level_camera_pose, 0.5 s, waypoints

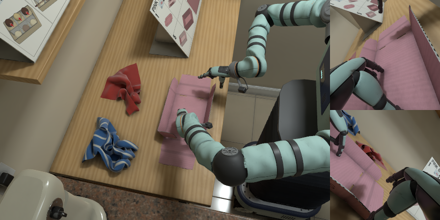R 99 971 688, -32 94 12, -88 -34 32, 60, tips 13 -11 103, 13 88 104, 5 37 62. L -16 1028 530, 0 100 1, 28 1 -96, 61, tips 13 11 102, 13 -87 104, 6 -37 63. Base. Camera 1038, -8 86 50, 100 9 0
R525743422468594512412466532060t500500500i500500500m500500500 L496757382500600501528501404061t500500500i500500500m500500500 B500500500

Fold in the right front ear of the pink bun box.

R512745424468594512412466532060t499500500i500501500 L496759382500600500528500404046t502495501i501513503
